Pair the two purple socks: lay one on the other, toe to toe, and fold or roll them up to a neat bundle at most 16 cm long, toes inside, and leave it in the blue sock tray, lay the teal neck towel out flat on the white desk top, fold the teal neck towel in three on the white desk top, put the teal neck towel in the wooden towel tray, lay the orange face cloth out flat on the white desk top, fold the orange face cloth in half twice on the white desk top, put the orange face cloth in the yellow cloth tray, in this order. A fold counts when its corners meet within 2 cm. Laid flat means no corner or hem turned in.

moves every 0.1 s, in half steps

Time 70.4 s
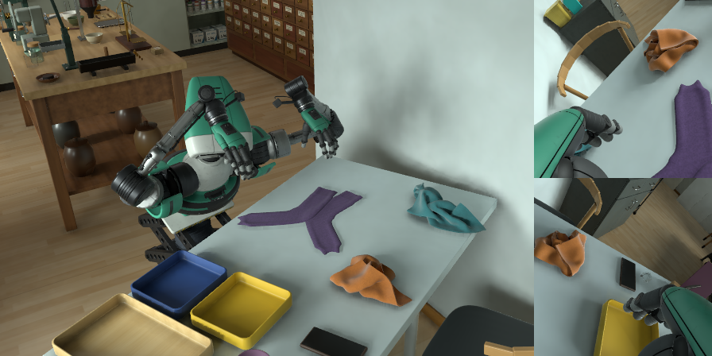C528 R468691621500600500563500422096t515488623i521606624m504606625r487607622l472604602e393694608 L528712688500600500437500578096t515512623i521394624m504394625r487393622l472396602e546722759

hold
R499492502 L499492502
R496476505498500499500e497480505 L496478505498500499500e496480505
R494458508e493462510 L495458506e492462507
R493442510e492448512 L493442505e491450505
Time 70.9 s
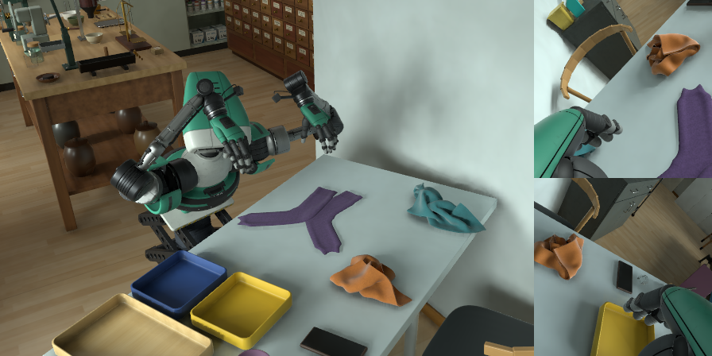C528 R467685622501600499563499422096t515488623i521606624m504606625r487607622l472604602e393690610 L528706689500600499437501578096t515512623i521394624m504394625r487393622l472396602e546718759

R495438506498500499500e498448513 L496438505498500499500e492448498
R500442500e497450512 L500444500e491450500
R501450498e494452513 L503450499e490454502
R501460498e491456509 L501460498e492460503
R501458498e491456509 L500458500e490458502
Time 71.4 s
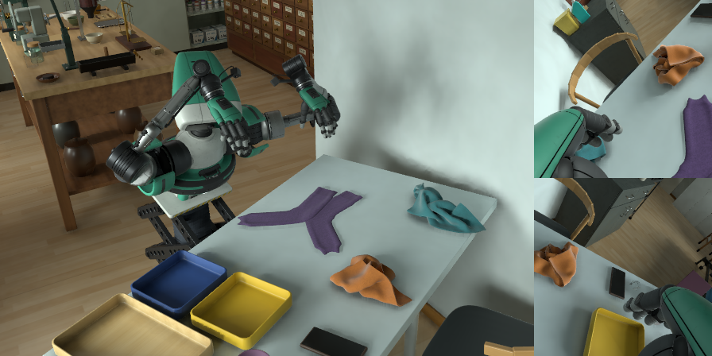C528 R467672623501600499563499422096t515488623i521606624m504606625r487607622l472604602e392678613 L528693689500600498437501578096t515512623i521394624m504394625r487393622l472396602e544706760

R501456498e490452511 L500456500e490456502
R501458498502500501500e492454512 L501458498e490458502
R504468497e494462508 L502466496502500501500e492466498
R505476494e493466505 L504474495e491468505
R505488494e493478501 L504488495502500501500e491478509
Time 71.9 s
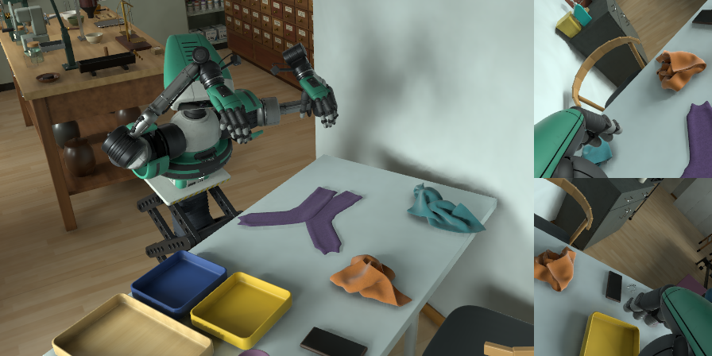C528 R468663622500600500563499422096t515488623i521606624m504606625r487607622l472604602e390667615 L528684688500600499437500578096t515512623i521394624m504394625r487393622l472396602e541697760

R502500496502500501500
hold
hold
L501498498
hold
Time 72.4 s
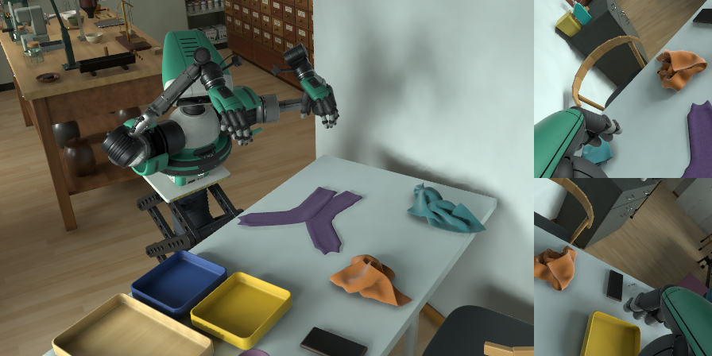C528 R468664621500600501563501423096t515488623i521606624m504606625r487607622l472604602e390667615 L529685688500600500437500578096t515512623i521394624m504394625r487393622l472396602e541696761

B499500502
B494499512
B486498529
B478497548
B473497560
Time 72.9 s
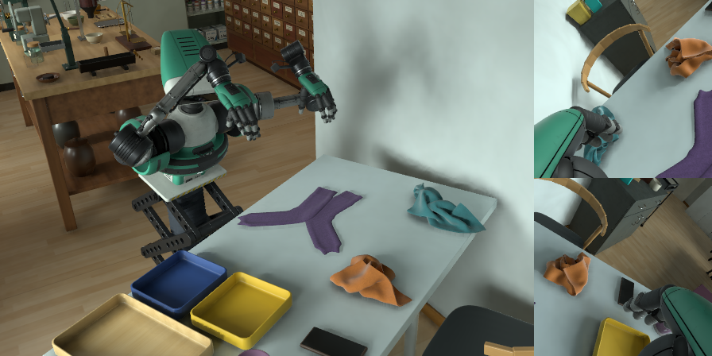C528 R474664631500600501570501429096t515488623i521606624m504606625r487607622l472604602e394666617 L528685703500600500430500571096t515512623i521394624m504394625r487393622l472396602e535696773

B471496563
B473496558
B479497546
B488498527
hold
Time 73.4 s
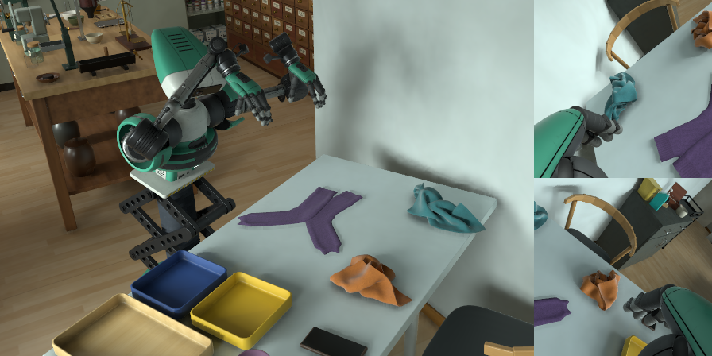C528 R480663649500600500580500440096t515488623i521606624m504606625r487607622l472604602e406666623 L522685728500600499420501560096t515512623i521394624m504394625r487393622l472396602e517696802

hold
L502500496
hold
hold
hold
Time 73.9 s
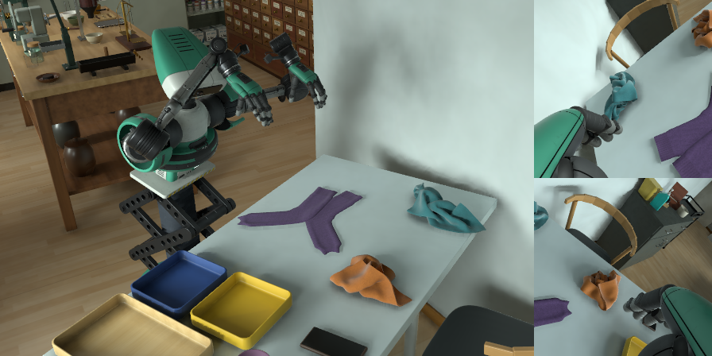C528 R480663649500600500580500440096t515488623i521606624m504606625r487607622l472604602e406666623 L523685728500600500420500560096t515512623i521394624m504394625r487393622l472396602e517696802

hold
R500504500 L501504498m500501500r500501500
R497528510500504500500t500502501i500499500m500499500r500497500l500498501e485500495 L501520498500502500500t500498501i500501500r500503500l500502501e490502520
R495554520500508500500t500510503i500495502m500497501r500495500l500496502e469496491 L504536497500504500500t500490503i500505502m500503501r500506500l500504502e482502538
R491570527500510500500t500504501i500496501m500495500l500497502e461492492 L506548496500504500500t500496501i500504501m500505500r500504500l500503502
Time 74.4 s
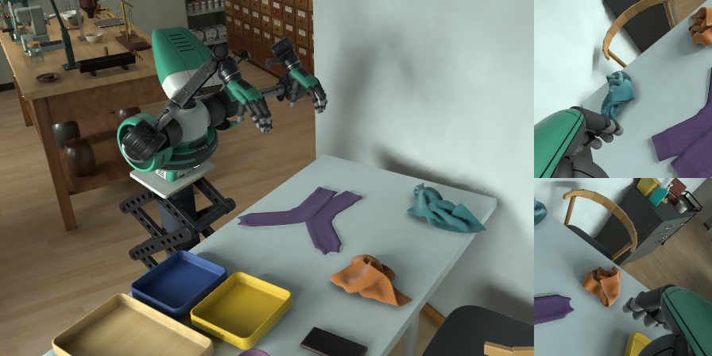C528 R480670651500600500578500438096t515493625i521603625m504605626r488603622l472601604e403666622 L524690727500600500421500561096t515507625i521397625m504396626r488398622l472399604e515696805

R491572527500508500500t500505501i500494501r500495500e467492495 L507552495500504500500t500492502i500507502m500503500r500505500l500504502
R491574527500508500500m500496499r500496500 L508554493500504500500t500483503i500512502m500505500
R491572527500510500500t500504500i500496500m500495500r500495500l500498501 L509552491500504500500t500498500i500504500m500503500r500505500l501500500
R491572529500510500500i500497500m500495500r500496500l500497502 L508556493500504500500i500501499m500504500r500504500l500499500
R491568527502510501500t500503499i500496499m500495500r500495500e503512495 L510556494498504499500t500505497i500498498m500504499r500505500l500502501
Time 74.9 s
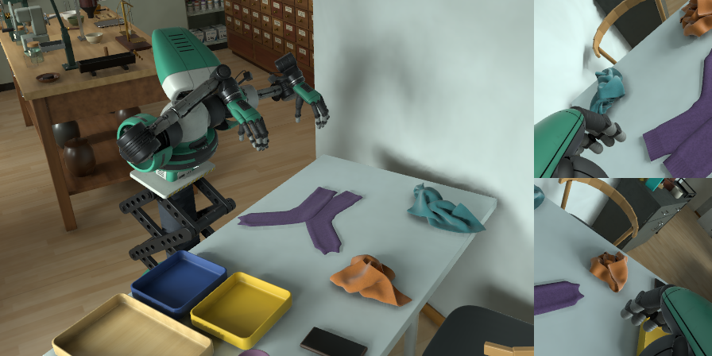C528 R478689658500600500573500432083t515498625i521596626m504597625r488596622l472599605e399668621 L526704725500600500423500564083t515501625i521405626m504402625r488404622l472400605e511700813

R491568527502508501500t500503500i500496500m500495500r500496500l500497501 L508554493498504499500t500502498i500502499m500504499r500504500l500502501
R491568527500508500500t500503500i500496500m500495500r500495500l500495502 L508552493500504500500t500498499i500504500m500505500r500505500l500504502
R491570529500510500500t500505500i500496500m500495500r500496500l500495502 L508554493500504500500t500496500i500505500m500506500r500504500l500506503
R491572529500510500500t500507500i500496500m500499500r500495500l500496501 L510554494500504500500t500494500i500506500m500506500r500505500l500508503
R491572529500510500500t501519500i500490500m500496500r500496500l500498501 L510554494500504500500t500494500m500505500r500504500l500503501
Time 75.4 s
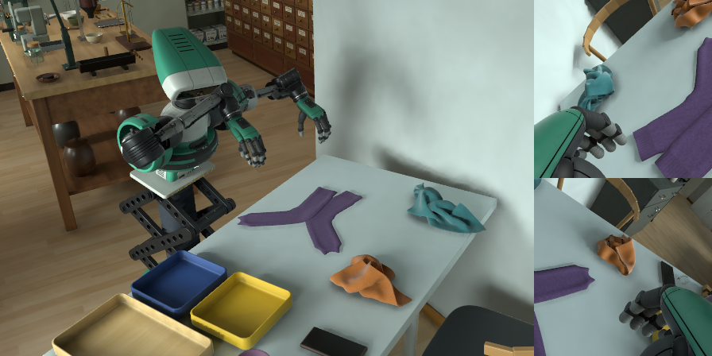C528 R476707665500600500567500426070t515505625i521589625m504591625r488589622l473588609e402671620 L528717724500600500426500567071t515497624i521411625m504410625r488411622l472409608e507701819

R490572526500508500500t500502500i500497500m500495500r500496500l500497500 L510554494500504500500t500495500i500505500m500505500r500505500l500504501
R490572524500508500500t500502500i500496500r500496500 L508556493498504499500t500495500i500504500m500505500r500504500l500505501
R492572525500510500500t499499500i500496500m500495500r500495500l500498500e526508506 L508554493498504499500t500495500m500501500r500505500l500507501
R494572526500510500500m500495500r500495500l500497500e525492512 L508554493500504500500t501483499i500509500m500504500r500505500l500506500
R494572526500510500500i500495500m500495500r500495500l500496500 L509552491500504500500t500496500i500505500m500504500l500504500
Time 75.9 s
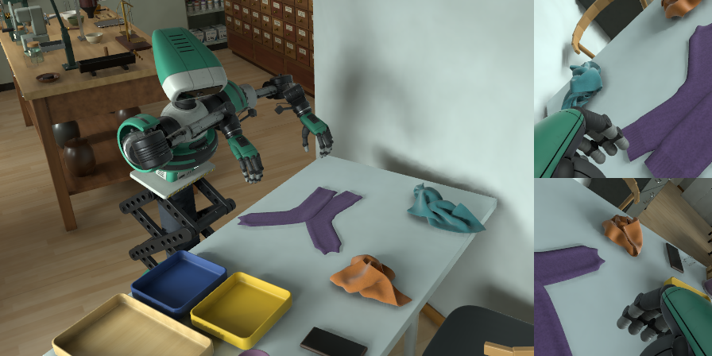C528 R474725671500600500561500421056t515512625i521581626m504583625r488582622l473584610e408674621 L530731722500600500428500569052t516485624i521419625m504415625r488418622l472417609e505702821

R494570526500508500500t500503500i500496500m500495500r500495500e534504512 L509552491500504500500t500496500i500505500m500505500r500504500l500504500
R492572525500508500500t500503500i500495500m500495500r500495500l500497500 L509554491500504500500t499499500i500504500m500505500r500505500l500505500
R491570522500510500500i500496500m500495500r500495500l500496500 L508554493500504500500m500505500r500505500
R490574524502510501500t500504500i500495500m500495500r500495500 L508554493500504500500t500496500i500505500m500505500r500505500l500505500
R491572527500510500500i500496500m500495500r500496500l500496500 L508554493498506499500t500497500i500504500m500504500r500505500l500504500
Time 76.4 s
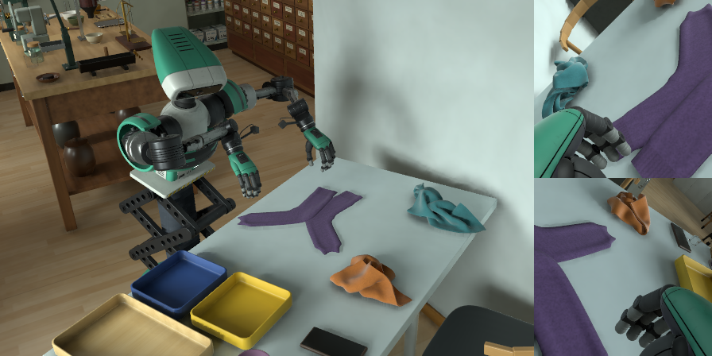C528 R472743677500600501554500416044t515516625i521574626m504576625r488575622l473579609e418677624 L532745719500600500431499572042t515482624i521426625m504423625r488424622l472423609e504704821

R492568525500508500500t500505500m500496500r500497500l500496500 L506552492t500497500m500504500
R496544518t500505500 L503534495t500499500m499500500
R498516508500502500500t500508498i500496499 Lt501490499i500505499m500502500
Rt500502500i500499500 Lt500499500i500501500m500500501
R498498499 L499498502t500492499i500504500m500503500
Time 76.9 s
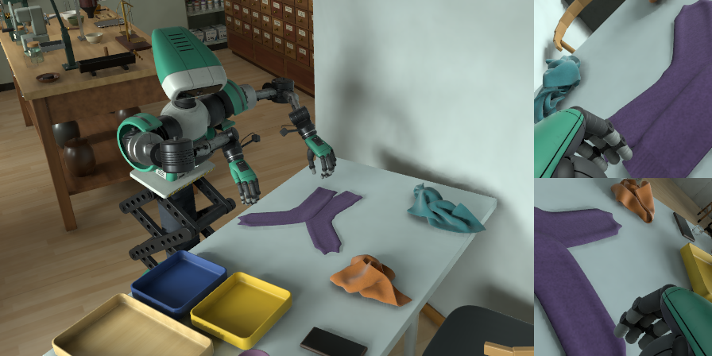C528 R471751680500600500551500414034t515523624i521571625m504573625r488573622l473575609e424682627 L533751718500600500432500573033t516476624i521430625m504426625r488427622l472425609e504706821

Ri500502500 Lt499504500i500497500m500502500
R500510500 L500508500t500503501
R502526501i500501500 L500526500i500497500
R502540501 L502540501
R500546500 L502546501
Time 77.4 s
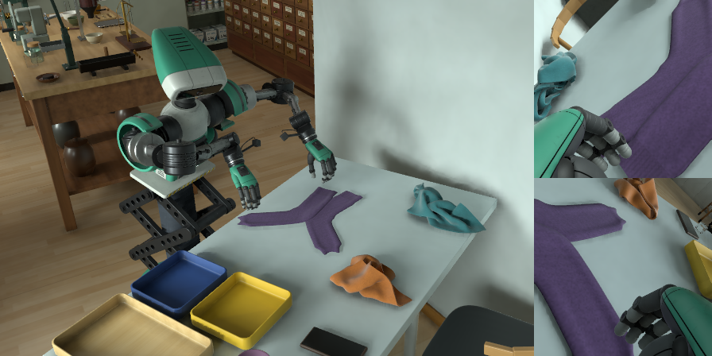C528 R471756680500600500552500414037t515521625i521573625m504573625r488573622l473575609e425684627 L533756719500600500432500573036t515479625i521428625m504428625r488427622l472425609e504707821

R500546500 L501546498500502500500
R500546500 L501548498
R499536502 L503536499
R497520501 L500520500
hold
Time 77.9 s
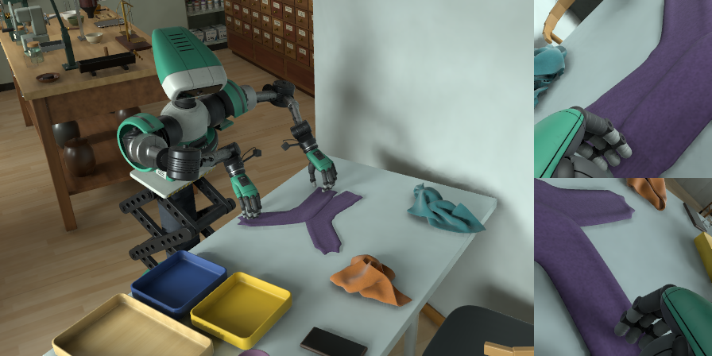C528 R471765680500600500552500414037t515521625i521573625m504573625r488573622l473575609e428689628 L534765718500600500432500574036t515479625i521428625m504428625r488427622l472425609e504709821

hold
R500498500
hold
hold
R500498500
hold
R500498500
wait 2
L500500500
R500502500 L500502500
R500504500 L500506500
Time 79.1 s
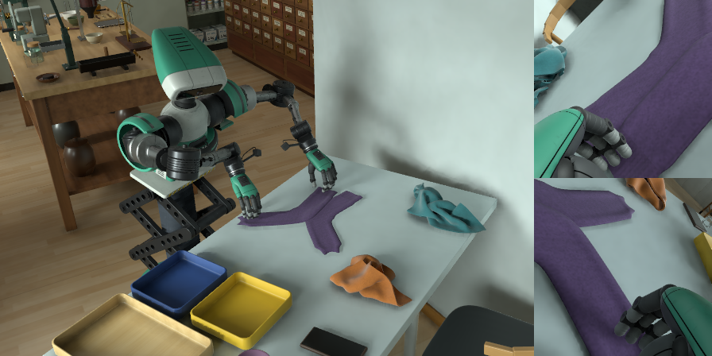C528 R471765680500600500552500414037t515521625i521573625m504573625r488573622l473575609e428689628 L534765718500600500432500574036t515479625i521428625m504428625r488427622l472425609e504710821

R499506502 L500506500
R499504502 L500506500
R500504500 L497504501
R500504500 L497506501
R500506500 L500506500
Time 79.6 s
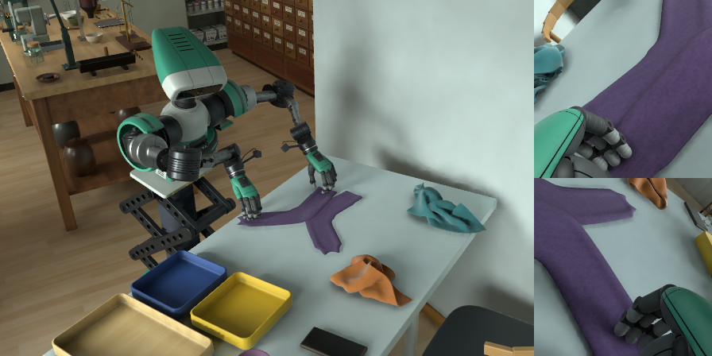C528 R471766680500600500552500414037t515521625i521573625m504573625r488573622l473575609e428689628 L534766719500600500432500574036t515479625i521428625m504428625r488427622l472425609e504710821

R500506500 L500506500
R500506500 L500506500
Rt500504499i500499500r500496500l500495500 Lt500497499r500504500l500504500
Rt501508499i500497500m500499500r500494500l500494500 Lt500492498i500502500m500501500r500505500l500505500
Rt500504499i500496500m500496500r500496500l500497500 Lt501480495i500508498m500504499
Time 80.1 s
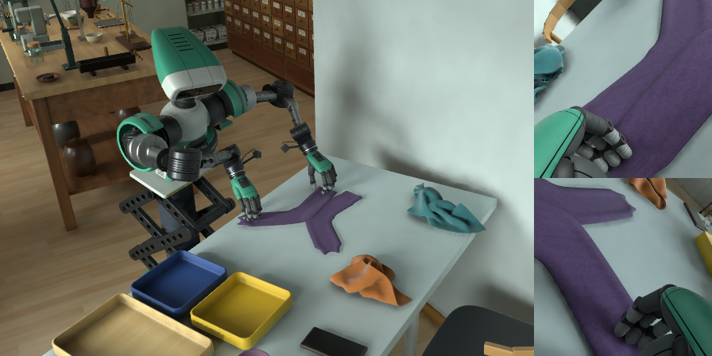C528 R471767680501600500551499414033t515524624i521572625m504572625r488570622l473571609e428690628 L534767718500600499432501574033t515476624i521428625m504428625r488430622l472428609e504710821

Rt501511498i500495499m500497500r500497500l500498500 L499506502t503471490i500514496m500507498
Rt502521494i500488498m500494499r500498500l500498500 L499506502t503472490i500516496m500508498r500501500l500502500
Rt502526491i500486496m500494498l500497500 Lt502485494i500510498m500506499r500503500l500503500
Rt501517494i500489497r500497500l500497500 Lt500498500i500504500r500504500l500504500
Rt500502500i500497500m500497500r500496500l500496500 L500504500t499503502i500502500m500501501r500505500l501505500
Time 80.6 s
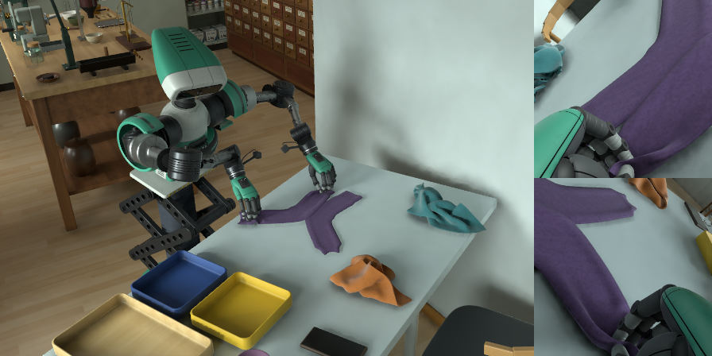C528 R471767680500600500552500414001t517546618i521560623m504564623r488566622l472568609e428690628 L534767718500600500432500574000t517453618i521439623m504437623r488435621l472432609e504710821

R500502500t499495503i500500501m500499501r500496500l500496500 Lt499506504i500501501
R500504500t499492503i500501501m500500501 Lt499508504i500499501m500500501r500503500l500503500
Rt499492503m500500501r500497500l500497500 Lt499508503r500502500l500502500
Rt499493502i500502501 L499506502t499506502i500498501m500499501r500502500l500502500
Rt500495502 Lt499504501i500498501m500499501
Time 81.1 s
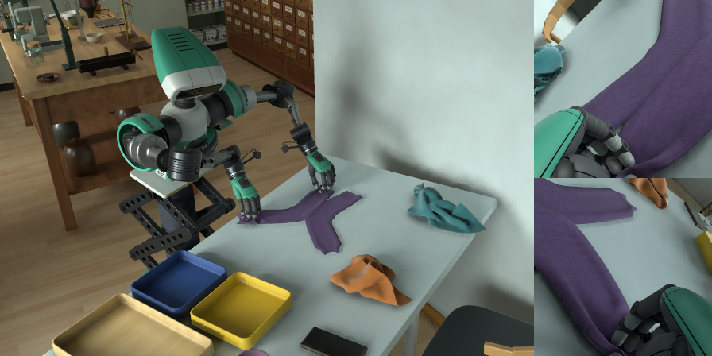C528 R471767680501600500551499414009t515538622i521560624m504563624r488561622l472563609e428690628 L534767718500600499432501574009t516462622i521440624m504437624r488439621l472437609e504710821

Rt500495502i500503501m500501501r500502500l500502500 Lt499505501i500497501m500498501r500498500l500498500
Ri500504501m500502501r500501500l500501500 Lt500504501i500495501m500497501r500498500l500498500
R500504500t500502500i500502501m500501501r500499500l500499500 Lt500505502i500497502m500499502r500497500l500497500
Rt501510497i500498500m500499500 Lt500502501i500500502m500502502r499500500l500501500
Rt502517494i500494498m500496499 L500506500t500501501r500501500l500501500
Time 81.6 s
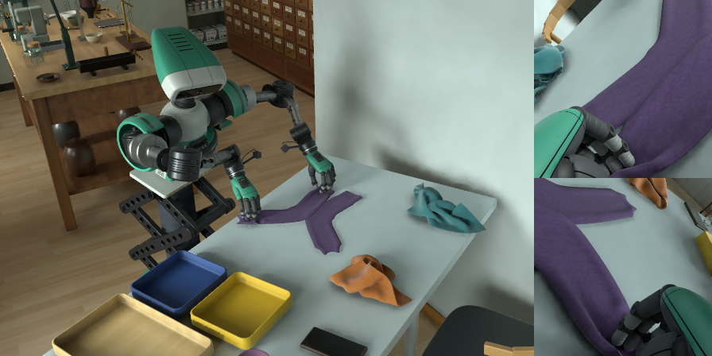C528 R471767681500600500552499414010t516536623i521560624m504563624r488560622l472562609e428690628 L534767718500600499432501574015t515468624i521439625m504437625r488437621l472435609e504710821

Rt503525489i500488496m500493498 L500506500t500498500i500502501m500504501r500503500l500503500
Rt503523488i500487495m500493497r500499500l500499500 L499506502t501489497i500502499m500501499r500505500l500505500
Rt502520490m500495499 Lt502480493i500507497m500504498r500505500
Ri499488496r500498500l500498500 Lt502479493i500509497m500504498r500504500l500504500
Rt502522489i499486495m500495499 Lt502478490i500511496m500506498
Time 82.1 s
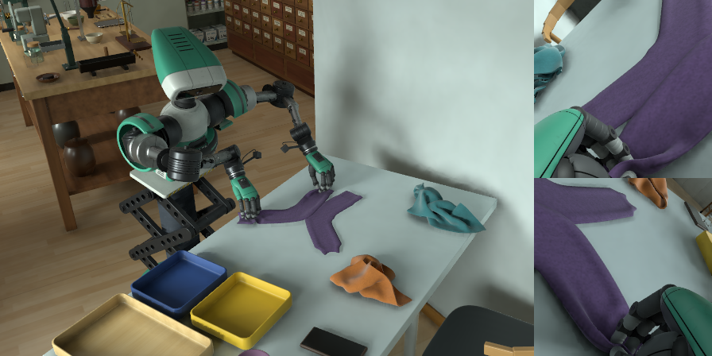C528 R471767680500600500552500414000t517545621i521559624m504558623r488559622l472561609e428690628 L534767718500600499432501574000t516457622i521443624m504441624r488443622l472441609e504710821

R500504500t503523488i499485495m500494498r500498500l500498500 Lt503476488i499513495m500506498
Ri499484494 Lt503474486i499515494m501508497r500501500l500501500
Rt503524487i499483494m501494498r500498500l500498500 Lt503474486
Rm501494498 Lt503473485i499516493r500502500l500501500
Rm500493498 Li499517493m500508496l500501500
Rt503526486i499483493r500499500l500499500 Lt503473485
R500504500i498482493m500493497r500499500 L502506501
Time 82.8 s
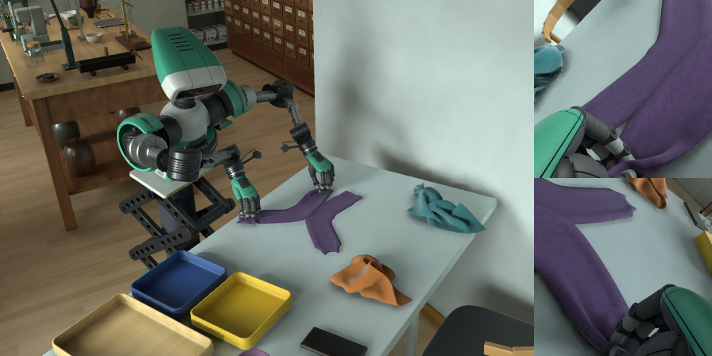C528 R471767680501600500551499414000t517545621i522558624m504557624r488555622l472557609e428690628 L533767718500600500432500574000t516456622i521443624m504442624r488446622l472444609e504710821

Rl500499500
Rr500499500l501499500
Rm501493497r500499500 Lm501509497
Rt504527485 Ll500501500
Rl500499500
Lr500501500
Ri501481492
Rr500499500
R502496496501498503500 L501500498502498501500
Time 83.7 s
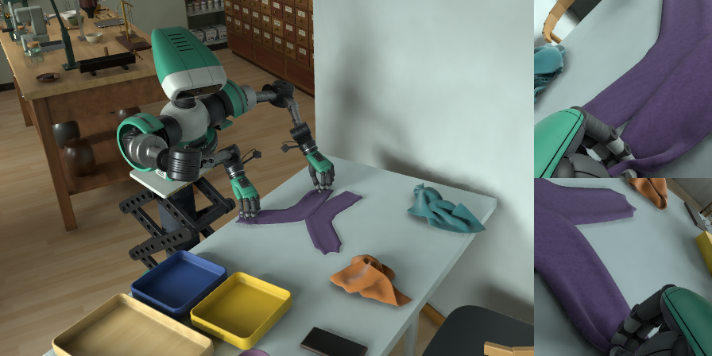C528 R471767680501600500552500414000t517545622i520558625m505556624r488554622l472555609e428690628 L534767719500600499432501574000t517456622i522443625m505442625r488447621l472445609e504710821

R506486492501496503500 L502488496
R509476486500494500500 L502478496502496501500i498518493
R509470486500494500500 L501472498t503473485m500509496
R506468487500494500500 L499472497500496500500t503473485
R506470487500494500500 L501472498l500501500
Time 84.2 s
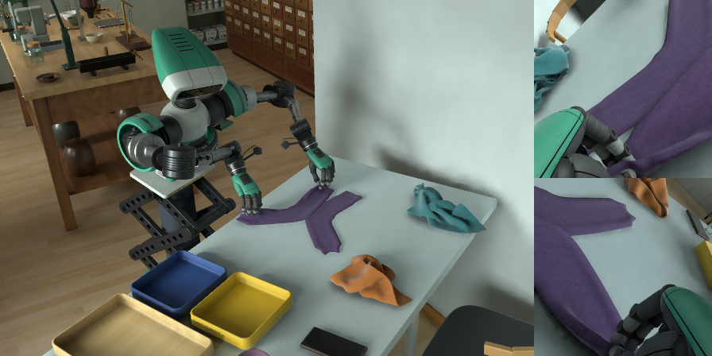C528 R473761678500600500555500417000t517545622i521559625m505556624r488553622l472555609e424686626 L534762718500600500430500572000t516455622i521443625m504442625r488447621l472445609e505710820

R506472487500494500500 L502472496500498500500m500510496r500501500
R508472488500494500500 L501472498502498501500t504473485
R504480491 L501480498i498519491
R502492496 L500490500500498500500
Li500520491l500501500
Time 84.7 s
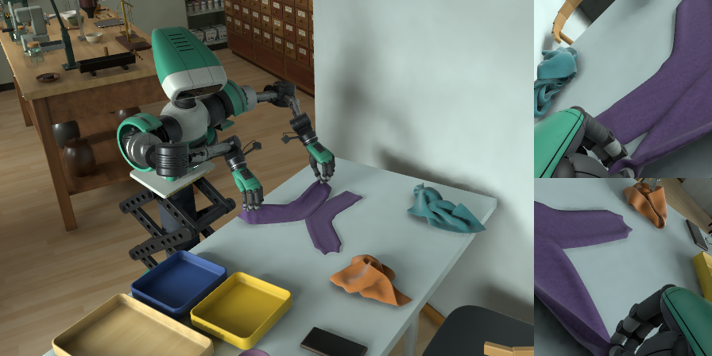C528 R474756675500600500558500419000t517545622i521559625m505556624r488553622l472555609e420683624 L534757717500600501429499571000t514453621i516441625m504442626r488448621l472446609e505709819

Lm501510495
hold
Li494519492r500501500
Lm500509496
R498500499 Li492516493
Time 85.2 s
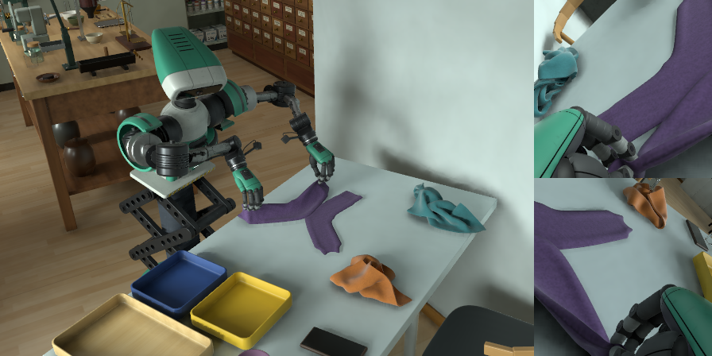C528 R474756675500600500558500419000t517545622i521559625m505556624r488553622l472555609e421683624 L534757717500600501429499570000t514451620i525444625m504444625r488448621l472447609e505709819

Li495518492
hold
hold
Lt505476486m501510495
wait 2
R505488489500494500500 L499486497500498500500
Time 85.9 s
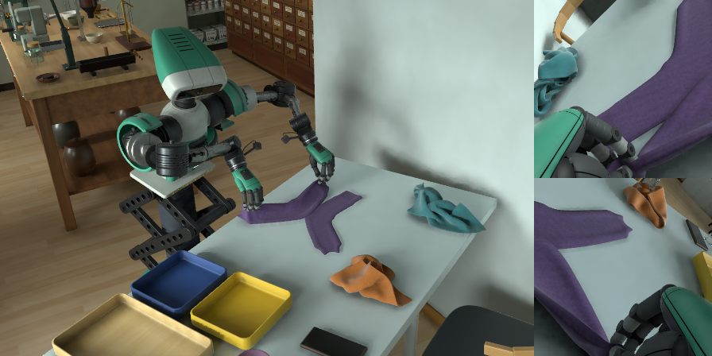C528 R474756675500600500558500419000t517545622i521559625m505556624r488553622l472555609e420683624 L534757717500600501429499570000t514451620i526445625m503443625r488449621l472447609e505709819

R512472475500488500500 L497472496
R519462465500486500500 L498460495500496500500
R521460466500486500500 L498460495500496500500
R523462467500484500500 L500462496500496500500
R524464469500484500500 L499466497500496500500
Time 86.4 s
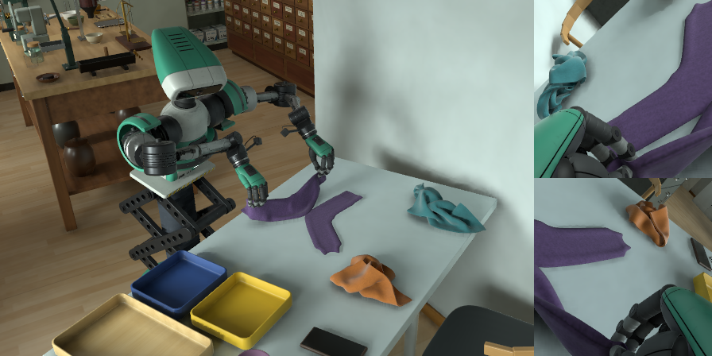C528 R479748668499600500567500426000t517546621i521559625m505556624r488553622l472555609e411680620 L534748716500600500427500568000t514451620i526445625m503443625r488449621l472447609e507709818

R526466468501484498500m500493497 L499468497500494500500
R526466470501486498500 L497466496
R526470470500486500500i499480492 L497466496500496500500
R527472473500484500500l500499500 L496470498500494500500
R530476475500484500500 L497472496
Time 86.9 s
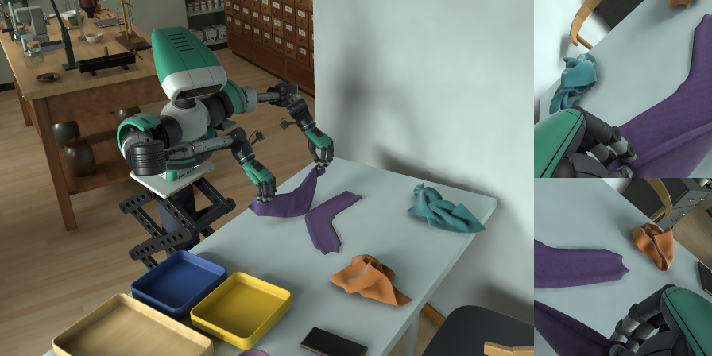C528 R485740661499600500577501436000t517547621i522558625m504555623r488553622l472555609e405678618 L533740716500600500424500565000t514451620i526445625m503443625r488449621l472447609e508709815

R531476477499484497500r500499500 L497472496500494500500
R531476477499484497500 L499474497500494500500
R531476477500484500500 L500476500500494500500
R532478475500484500500 L498478499500494500500
R534478476500484500500 L498478499500494500500
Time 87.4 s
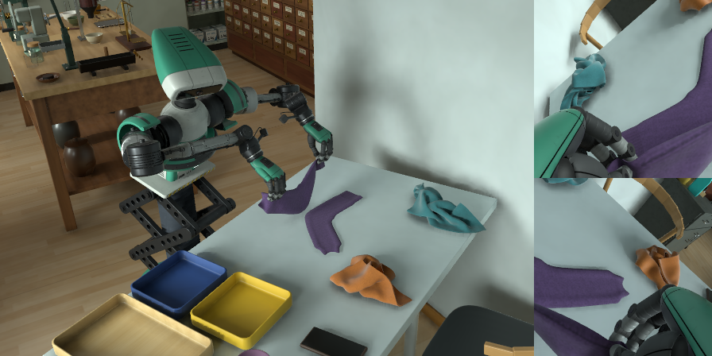C528 R493734655499600500585501447000t517547621i523558625m504555623r488552622l472554609e403678618 L533734715500600500421500561000t514451620i526445625m503443625r488449621l472447609e510710812

R532480475501484498500t502526486 L499478497500494500500
R533478478501484498500 L501480498500494500500
R531480477500484500500 L501482498500494500500
R530482479500484500500t502526485m500493497 L500484500501494498500
R520488485i497479491 L499488502
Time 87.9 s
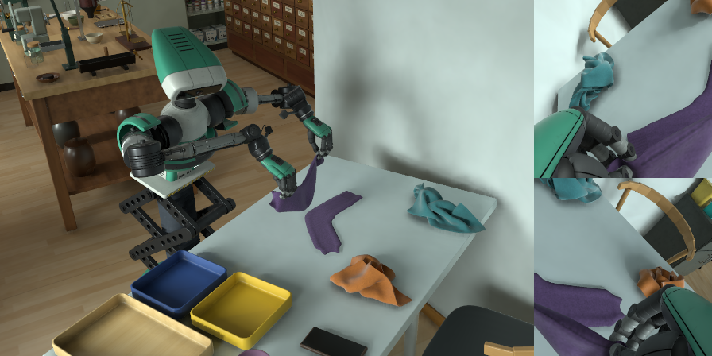C528 R501730649499600500591501458000t517547622i523559626m504555624r488552622l472554609e404679618 L533730715500600500418500557000t514451620i526445625m503443625r488449621l472447609e512710809

R510494494499496497500 L497494501500498500500
Rl500499500
hold
hold
hold
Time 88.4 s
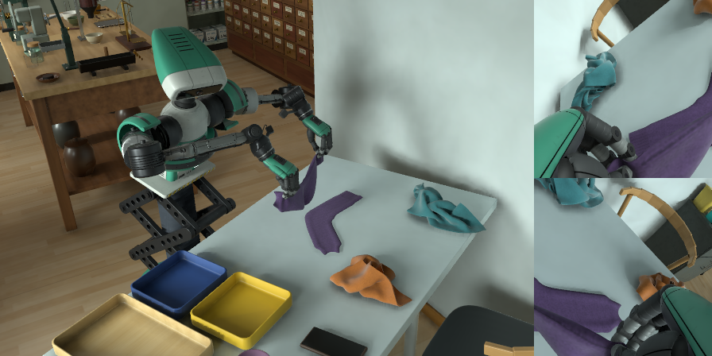C528 R503729648500600500592500461000t516548621i520559626m503554623r488552622l472553609e404679618 L533729715500600500417500556000t514451620i526445625m503443625r488449621l472447609e512710809

hold
L500498500
hold
hold
hold
hold
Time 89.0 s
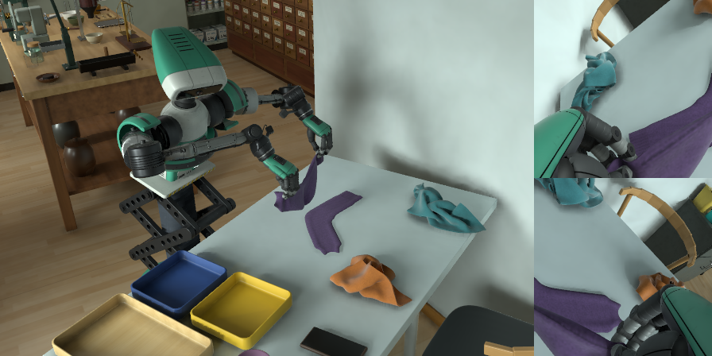C528 R503729648500600500592500461000t516548621i520559626m503554623r488552622l472553609e404679618 L533729715500600500417500556000t514451620i526445625m503443625r488449621l472447609e512710809

hold
hold
hold
hold
hold
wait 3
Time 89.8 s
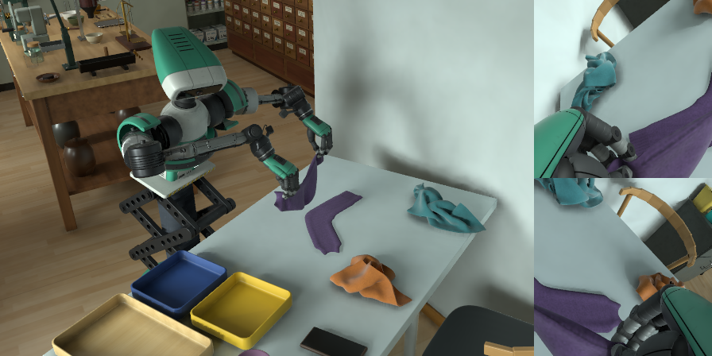C528 R503729648500600500592500461000t516548621i520559626m503554624r488552622l472553609e404679618 L533729715500600500417500556000t514451620i526445625m503443625r488449621l472447609e512710809

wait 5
R500500500 L500502500
R504510500 L503510499
R508520497502498501500 L506522496500498500500
R513526495 L512528494500496500500
R514526494500498500500 L512528493500496500500
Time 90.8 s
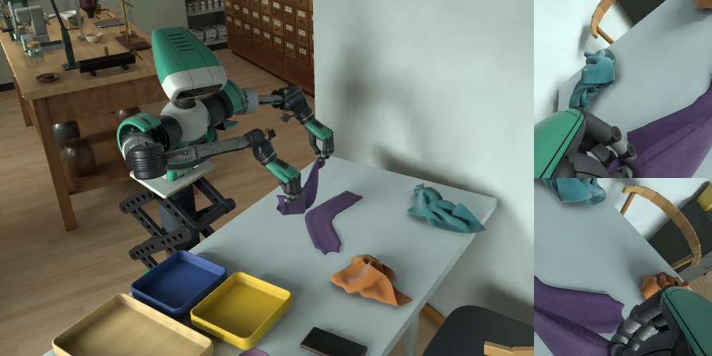C528 R505733647500600501592501462000t516548621i520559626m503554624r488552622l472553609e405680618 L535733714500600500416500555000t514451620i526445625m503443625r488449621l472447609e512711809

R517524493 L514526494500496500500
R518524491 L516524494500496500500
R520520490500498500500 L519520494500496500500
R523516489e517502506 L522518491
R529514490 L525516490500496500500
